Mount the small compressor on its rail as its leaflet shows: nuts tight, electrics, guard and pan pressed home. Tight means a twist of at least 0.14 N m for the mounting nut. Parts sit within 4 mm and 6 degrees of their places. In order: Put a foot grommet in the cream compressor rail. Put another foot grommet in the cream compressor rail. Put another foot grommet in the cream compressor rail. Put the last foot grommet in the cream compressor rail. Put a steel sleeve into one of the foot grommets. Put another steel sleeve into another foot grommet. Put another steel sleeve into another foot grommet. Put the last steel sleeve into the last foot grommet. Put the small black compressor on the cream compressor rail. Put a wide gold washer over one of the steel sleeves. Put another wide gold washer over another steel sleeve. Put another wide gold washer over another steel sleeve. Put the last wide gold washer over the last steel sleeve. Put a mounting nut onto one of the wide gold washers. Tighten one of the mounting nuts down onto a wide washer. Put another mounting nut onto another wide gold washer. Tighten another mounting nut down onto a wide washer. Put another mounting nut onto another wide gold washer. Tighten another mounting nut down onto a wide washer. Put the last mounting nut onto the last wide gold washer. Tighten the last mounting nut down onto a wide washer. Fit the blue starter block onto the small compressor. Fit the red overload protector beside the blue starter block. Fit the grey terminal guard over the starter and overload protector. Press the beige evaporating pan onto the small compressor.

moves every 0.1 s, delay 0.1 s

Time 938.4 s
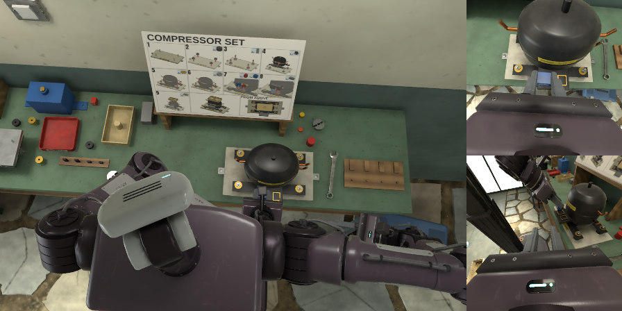C571 R565783294411540523525500597024e602674257 L523803325507574566599500490027e442747321

L499500500
hold
hold
L500500500
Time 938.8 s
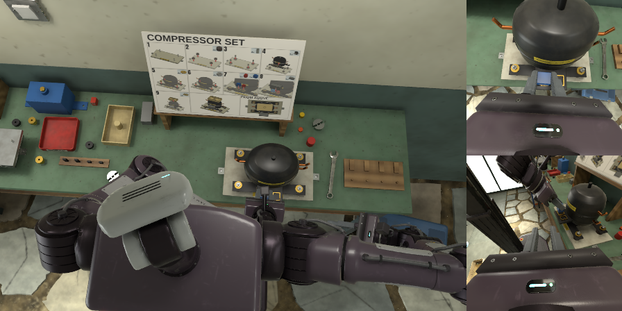C571 R565783294411540523525500597024e602674257 L523803325508574566599499489027e441748321

L500501501
L500502501500499500500
L499502501
L499502500
